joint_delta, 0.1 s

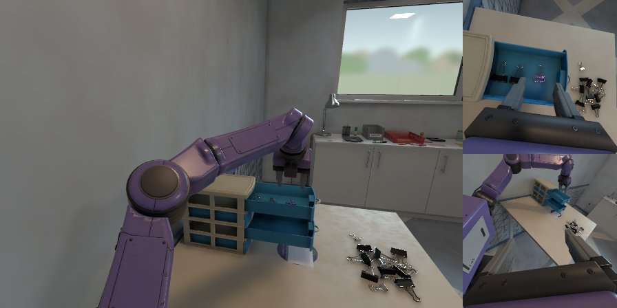R joints 132 69 97 116 133 73 -71, 346 -97 367, 10 90 -42, 90 9 42, 94. L joints 156 47 23 65 82 89 14, 584 569 248, 39 36 -85, 68 -73 0, 54. Torso joints 508. Camera 97 81 522, 48 83 -27, 86 -50 0

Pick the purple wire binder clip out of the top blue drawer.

L487501503495501491506499
